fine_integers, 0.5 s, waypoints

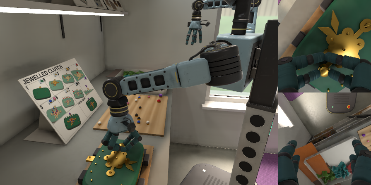R 364 -248 327, 0 0 -100, 0 100 0, 112, tips 19 -66 131, 19 66 131, -19 66 131, -19 -66 131. L 205 615 54, -16 6 -98, 37 93 -1, 0, tips 19 7 108, 19 -6 108, -19 -15 107, -19 15 108. Base. Camera -167 1001 476, 58 -73 -36, -78 -62 0
36437,-24801,32716,2,-31401,-18,11170,1858,-6585,13116,1857,6569,13121,-1857,6569,13122,-1857,-6569,13122,20494,61464,5448,-5582,-29160,-412,0,1856,668,10812,1857,-623,10797,-1857,-1539,10717,-1857,1467,10758,0,0,0

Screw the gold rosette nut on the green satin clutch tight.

36452,-24767,32720,2,-31391,-29,11170,1858,-6583,13116,1857,6567,13123,-1857,6567,13123,-1857,-6567,13123,20494,61484,5314,-5545,-29140,-413,0,1856,588,10805,1857,-459,10691,-1857,-1380,10683,-1857,1259,10696,-6,6,1
